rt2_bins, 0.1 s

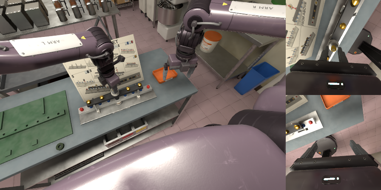R 419 -332 1023, -1 0 -100, -26 -97 0, 110. L 518 -30 955, 0 0 -100, -94 -34 0, 30. Base. Camera 120 -30 1478, 49 -21 -85, -39 -92 0

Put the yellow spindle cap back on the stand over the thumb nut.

0 128 128 128 128 128 128 0 128 128 128 128 128 128 170 128 128 128
